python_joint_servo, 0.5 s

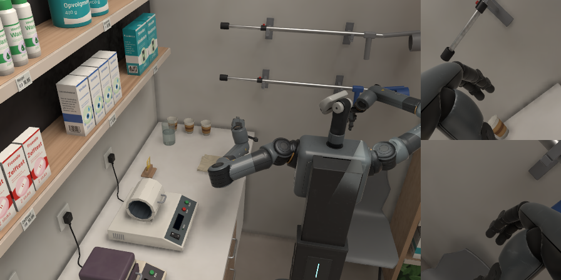R joints 109 83 -92 114 -89 58 -138, 519 -116 1183, 0 0 -100, 96 26 0, 60, tips 17 8 124, 27 85 124, 6 85 125, -13 40 67. L joints -66 60 39 143 0 -28 67, 418 454 1125, 54 23 -81, -82 -8 -57, 80, tips 17 1 124, 28 -95 125, 6 -95 124, -13 -40 67. Torso joints 714. Camera -1418 227 2238, 83 17 -54, 20 -98 0
right.servo_j([1.907, 1.445, -1.603, 1.988, -1.557, 1.019, -2.400])
right.gripper.move(0.060)
right.move_thumb(0.017, 0.008, 0.124)
right.move_index(0.027, 0.085, 0.124)
right.move_middle(0.006, 0.085, 0.125)
right.move_ring(-0.013, 0.040, 0.067)
left.servo_j([-1.155, 1.048, 0.683, 2.500, -0.001, -0.488, 1.170])
left.gripper.move(0.080)
left.move_thumb(0.017, 0.001, 0.124)
left.move_index(0.028, -0.095, 0.125)
left.move_middle(0.006, -0.095, 0.124)
left.move_ring(-0.013, -0.040, 0.067)
torso.move(0.714)

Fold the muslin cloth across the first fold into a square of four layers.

finish()
